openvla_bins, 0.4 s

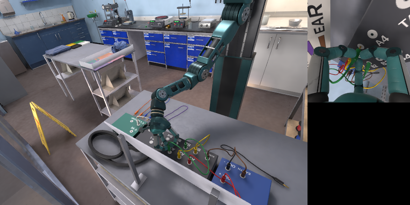R 68 208 714, 38 91 15, 65 -38 66, 11, tips 0 -15 137, 10 6 134, -13 7 136. Base. Camera 1503, -12 -79 -60

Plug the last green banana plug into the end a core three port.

128 128 129 147 127 137 12 128 128 128 128 128 128 128 128 128 128 128 128
